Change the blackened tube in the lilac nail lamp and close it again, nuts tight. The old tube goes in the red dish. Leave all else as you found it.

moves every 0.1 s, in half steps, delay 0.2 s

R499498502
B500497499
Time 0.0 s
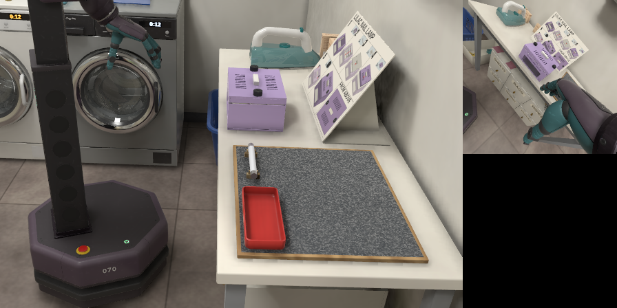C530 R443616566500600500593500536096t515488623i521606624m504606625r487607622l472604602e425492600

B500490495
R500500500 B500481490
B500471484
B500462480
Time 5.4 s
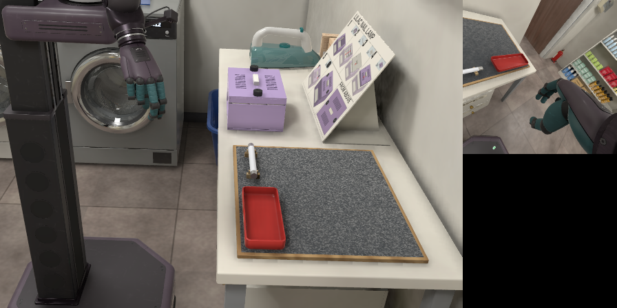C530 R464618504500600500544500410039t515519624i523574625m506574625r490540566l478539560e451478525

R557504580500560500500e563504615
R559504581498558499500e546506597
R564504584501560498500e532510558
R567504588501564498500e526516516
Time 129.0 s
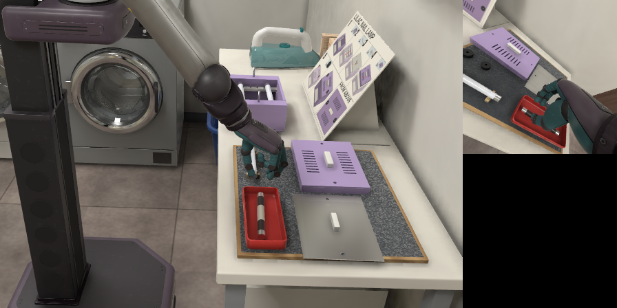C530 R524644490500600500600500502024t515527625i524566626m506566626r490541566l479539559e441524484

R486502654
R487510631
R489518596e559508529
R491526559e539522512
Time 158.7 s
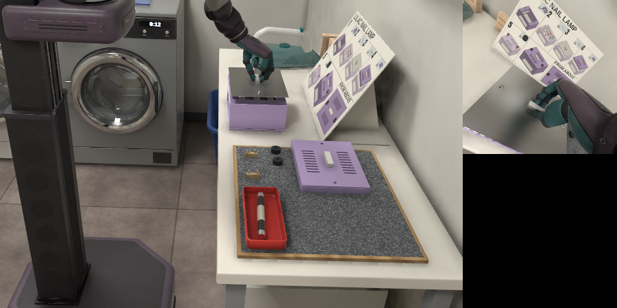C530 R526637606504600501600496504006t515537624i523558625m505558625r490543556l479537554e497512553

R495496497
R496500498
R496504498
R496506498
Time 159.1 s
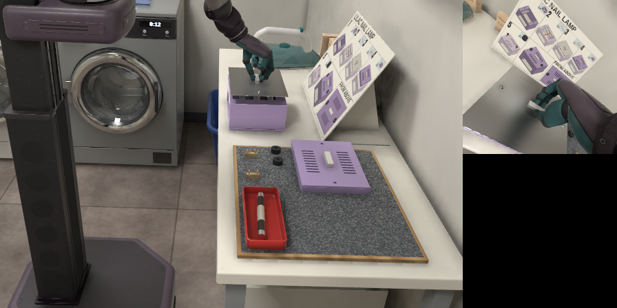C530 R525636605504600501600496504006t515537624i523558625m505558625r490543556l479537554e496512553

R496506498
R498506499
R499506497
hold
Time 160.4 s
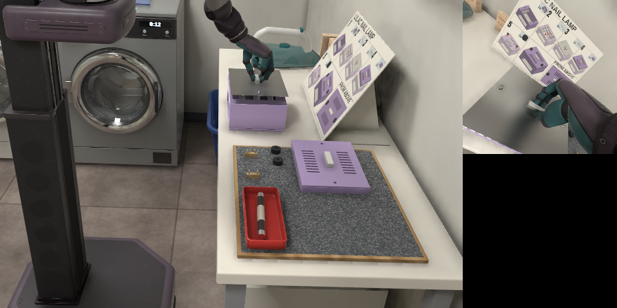C530 R525637605504600501600496504006t515537624i523558625m505558625r490543556l479537554e496512553

R498504499
R498504499
R500504500
R498504499
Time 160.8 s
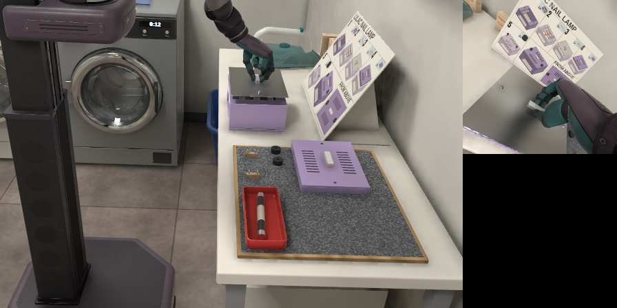C530 R526637605504600501600496504006t515537624i523558625m505558625r490543556l479537554e497512553

R498506499
R497504496
hold
hold
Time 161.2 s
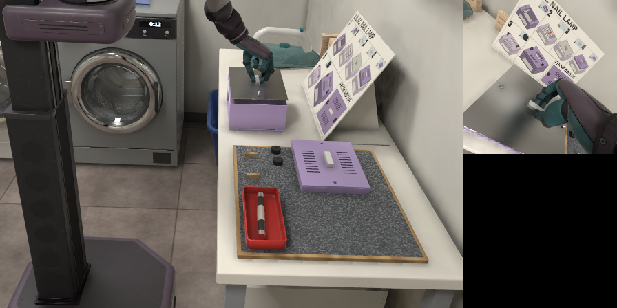C530 R526638606504600501600496504006t515537624i523558625m505558625r490543556l479537554e497513553

hold
R498498499
hold
R498494499
R498488499
R498484499
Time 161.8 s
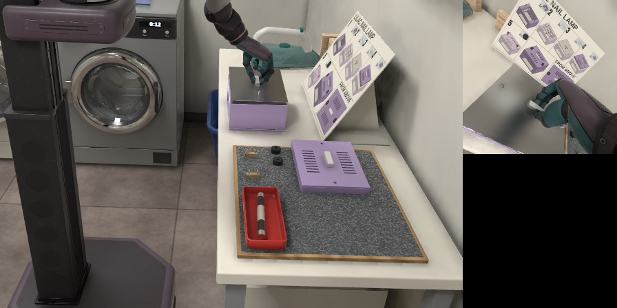C530 R526638605504600501600496504006t515537624i523558625m505558625r490543556l479537554e497514553

R498486499
R496490498
hold
R496500498
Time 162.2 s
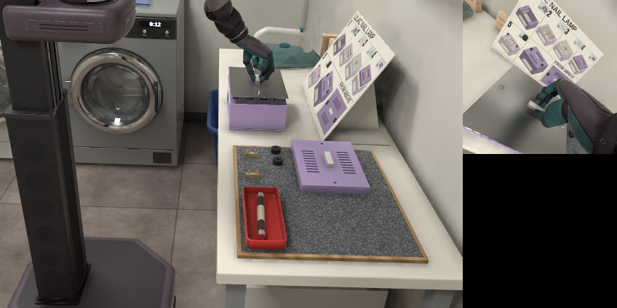C530 R526637605504600501600496504006t514537624i523558625m505558625r490543556l479537554e496512553

R499502497
R497504496
R497504496
R497506496
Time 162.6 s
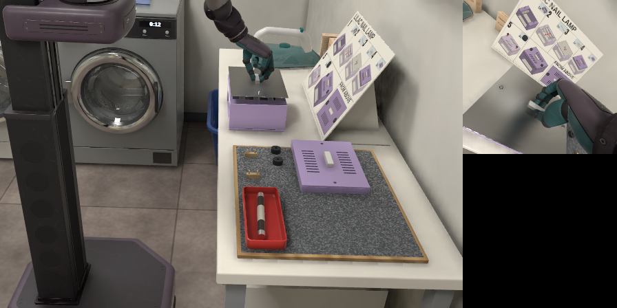C530 R525637605504600501600496504006t514537624i523558625m505558625r490543556l479537554e496512553

R499506497
R499506497
R498502499
hold
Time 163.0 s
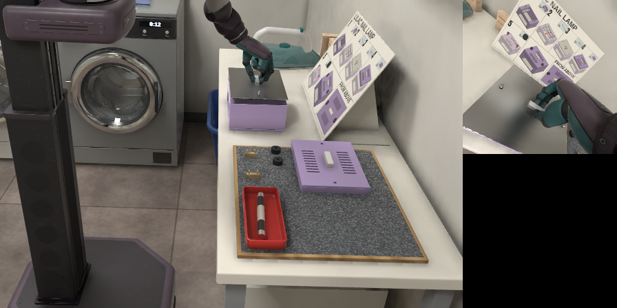C530 R525638605504600501600496504006t514537624i523558625m505558625r490543556l479537554e497513553

hold
R498502499
R498508499
R498514499
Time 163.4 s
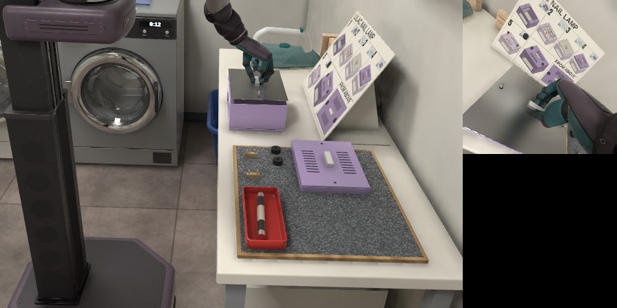C530 R525638605504600501600496504006t514537624i523558625m505558625r490543556l479537554e497514553

R498518499
R498516499
R498512499
hold
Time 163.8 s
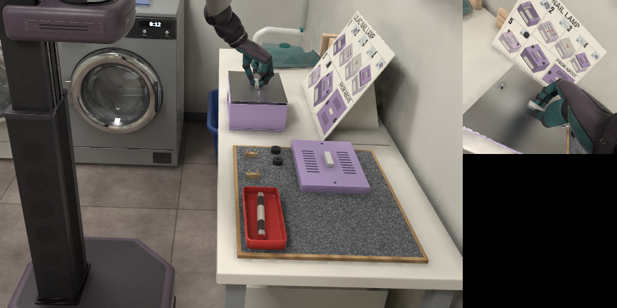C530 R526641605504600501600496504006t514537624i523558625m505558625r490543556l479537554e498516554

hold
hold
Rt500513495i499494498m500493497
Rt499500500i500499500m500499500
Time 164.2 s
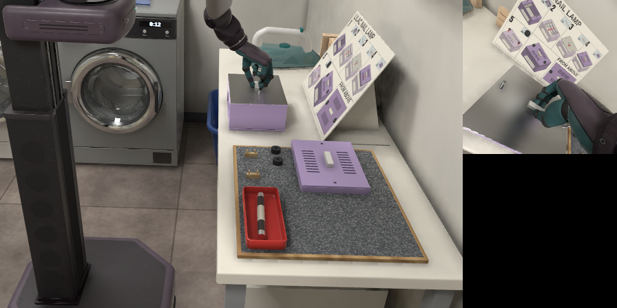C530 R526642605504600501600496504007t514536624i523558625m505558625r490543556l479537554e499517554

Rt500498500i500502500m500502500
Rt500496500i500504500m500504500
R496502498t500490500i500511500m500510500r500499502l500500501
Rt501488500m501510500r500498506l500500502
Rt501488500i500506500m501506500r500499504l500501504
Rt501490501i500501500r500497504
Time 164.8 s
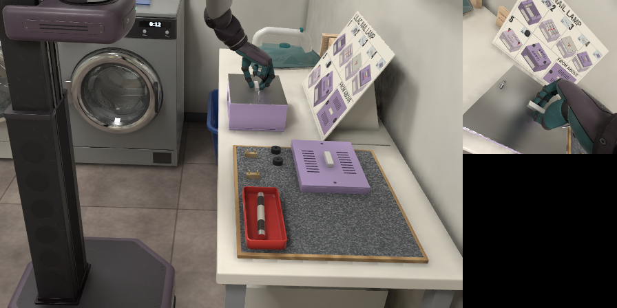C530 R526642605504600501600496504019t514531623i523566625m505566625r490542557l479537555e499517554

R496494498t500492501r500499505
R498482499
R499460497t500496501r500501503l500501501e484466492
R498434495t500503500r500500502e470440488
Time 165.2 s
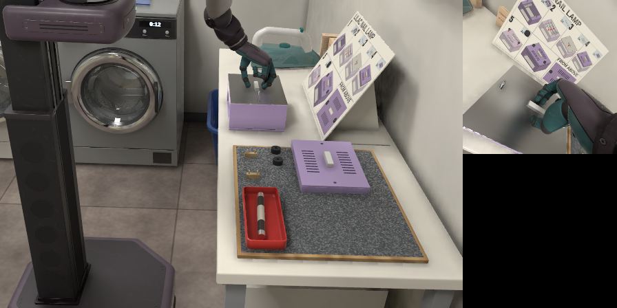C530 R525642605504600501600496504033t515521624i523569625m506569625r490540563l479538558e499517554

R510420473t500505500e458424473
R528422438500502500500t500505500e447420456
R551440400499502502500e444432434
R569462371
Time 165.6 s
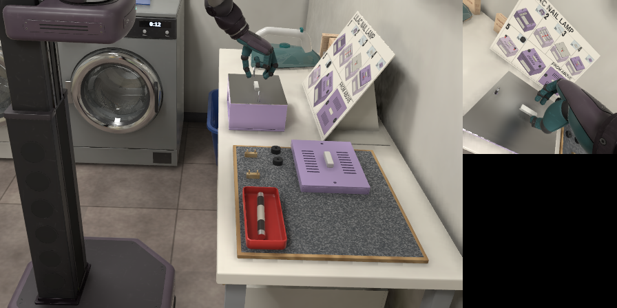C530 R526632603504600501600496504032t515522624i523569625m506569625r490540566l478539559e495509552

R579482356501502503500
R581494348
R584506347501502503500
R584518347e488524433
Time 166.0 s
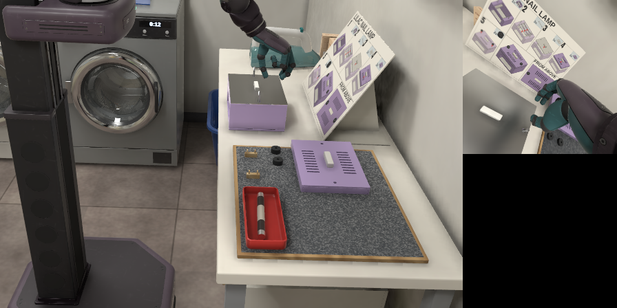C530 R538626584503600501600497503030t515524625i523569625m506569625r490540566l478539559e487500541

R584532347499502502500e500542436
R583544349e508556438
R580554350497500501500e513566446
R579558352499500502500e516574452
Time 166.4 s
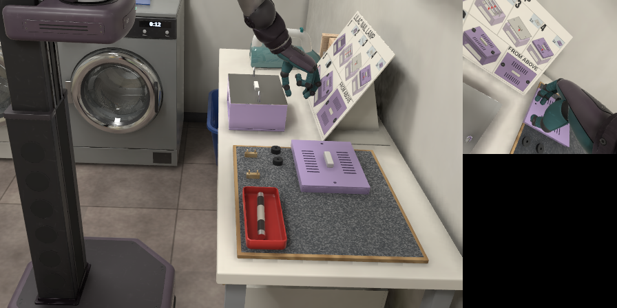C530 R551630559501600501600498502030t515524625i523569625m506569625r490540566l478539559e484503530

R572558364499502502500e520578463
R561558385
R545554420
R524548454498500499500
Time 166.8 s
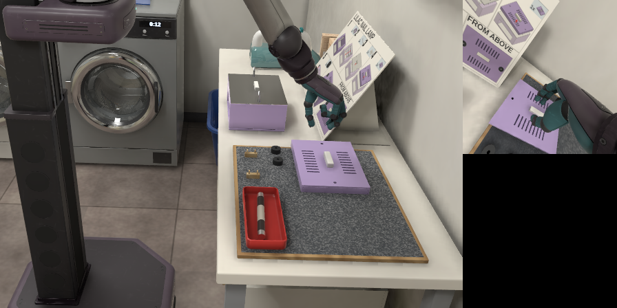C530 R564639535500600501600500502030t515524625i523569625m506569625r490540566l478539559e486514522

R509536480
R500520496
hold
hold
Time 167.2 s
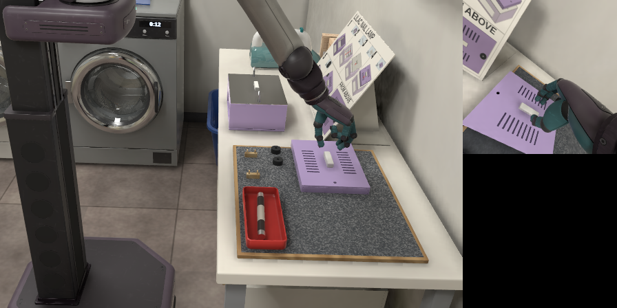C530 R569647527500600500600500502030t515524625i523569625m506569625r490540566l478539559e489524519

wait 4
R498498504
hold
hold
hold
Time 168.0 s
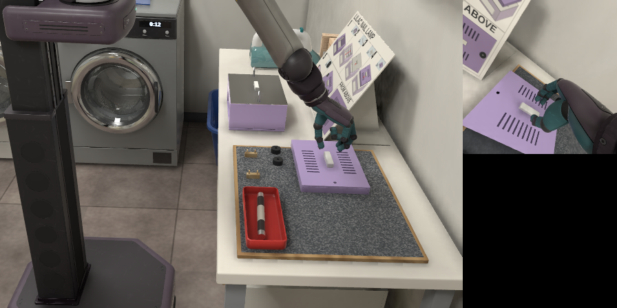C530 R569648527500600500600500502030t515524625i523569625m506569625r490540566l478539559e489525519

hold
R497510501
R497522501
R497536501
R499544502
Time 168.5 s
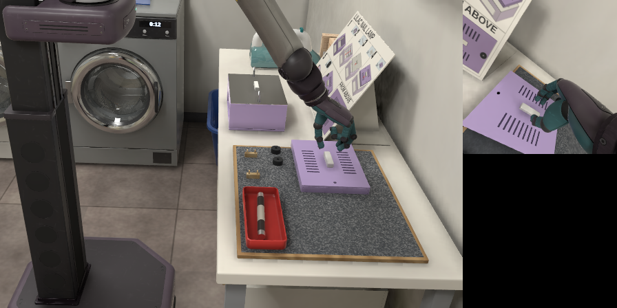C530 R569648528500600500600500502030t515524625i523569625m506569625r490540566l478539559e489525519

R498540504
R498530504
R499518502
hold
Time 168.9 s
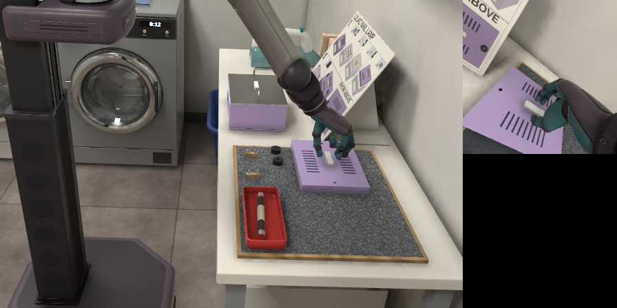C530 R569654528500600500600500502030t515524625i523569625m506569625r490540566l478539559e490531517

hold
hold
hold
Rt500511500i500489500m500489500
Rt501512497i500494499m500495498r500501499
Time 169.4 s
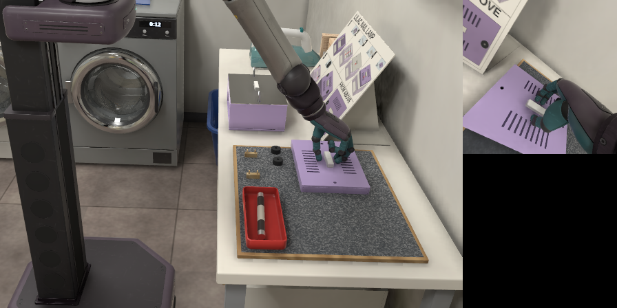C530 R569657528500600500600500502030t515524625i523569625m506569625r490540566l478539559e490533517

Rt503530489i498486495m500486494r500500497l501500498
Rt505542477i497479490m499480489
Rt506541476i496476490m499477489r500500497l501501497
Rr500500497
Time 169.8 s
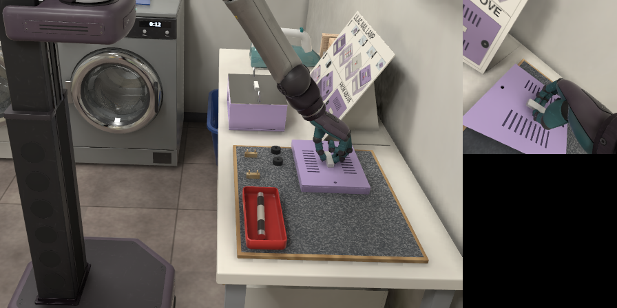C530 R569657528500600500600500502011t516536622i523562624m506562623r490540564l479539558e490533517

R497496501l500500498
R497496501t506542474m500480489r500500497l500500498
Ri493479490l500500498
R499494502t505541476i493480491m500481490r500500497l500501498
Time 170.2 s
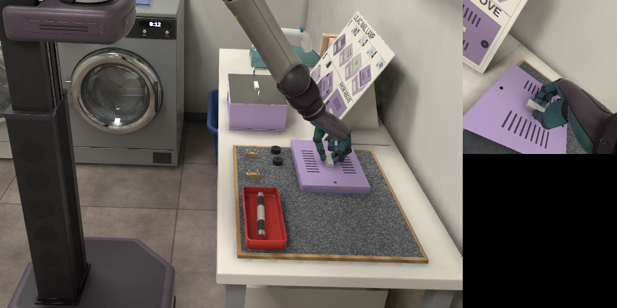C530 R569657528500600500600500502009t516535623i527559624m505560624r491540561l479540555e490533517

Rt505539478i494480491m499481490l500501498
Rt505537479i497480491m501482491r499501498l500501498
Rt505539478i498478490l500501498
hold
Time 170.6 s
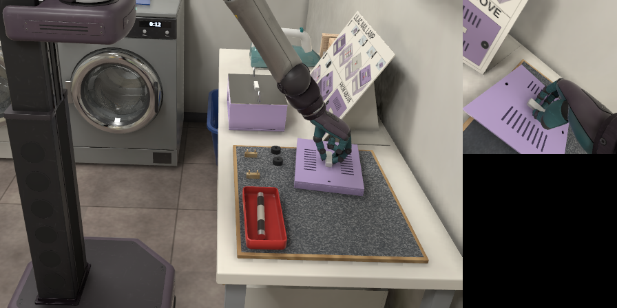C530 R569656528500600500600500502009t517536623i522561625m500558623r491540558l479541553e490533517

Rt503538479r500501499l502497502
Rt501538478
Ri502479491
hold
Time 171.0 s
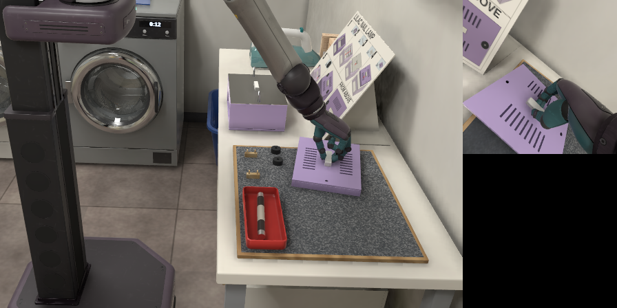C530 R569656528500600500600500502009t519536623i518560624m507558624r490541557l479540552e490533517

Rt500538479i500480491
Ri496481492m496482490
hold
hold
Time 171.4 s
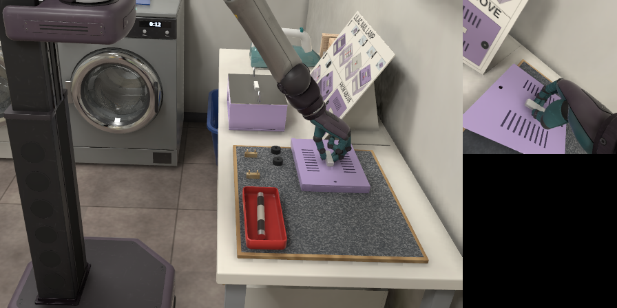C530 R569656528500600500600500502009t517536623i522560625m510560624r490541557l480538553e490533517

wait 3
R498494499
R498488499
R498482499
R497474501
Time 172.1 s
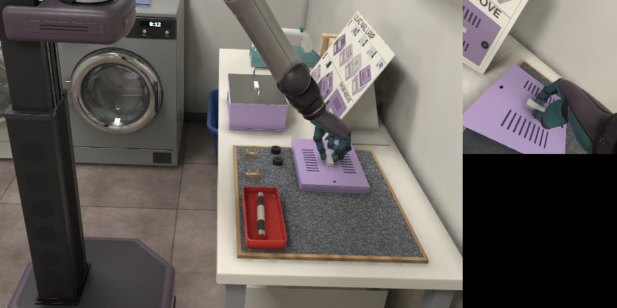C530 R569656528500600500600500502009t517536623i522560625m509560624r490541557l480538553e490533517

R497466501
R497454501
R498446499
R500452500
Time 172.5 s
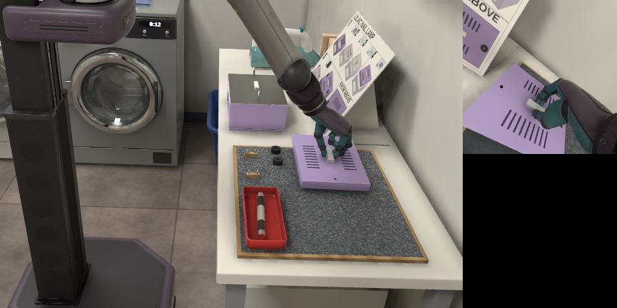C530 R569653528500600500600500502009t517536623i522560625m510560624r490541557l480538553e490530518

R500462500
hold
hold
hold
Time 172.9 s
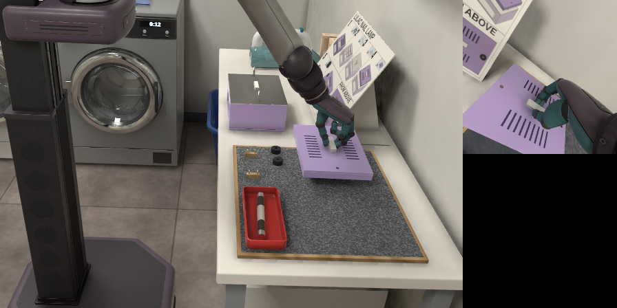C530 R569646528500600500600500502009t517536623i522560625m510560624r490541557l480538553e489523520

hold
R499486502
R496474503
R477456508
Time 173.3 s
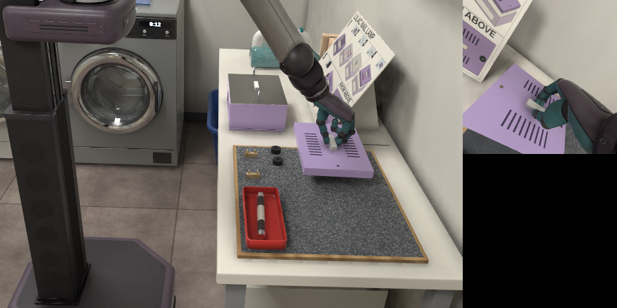C530 R569645528500600500600500502009t517536623i522560625m510560624r490541557l480538553e489522520

R453446516
R417434528
R390430541
R374430558498498499500e426416477
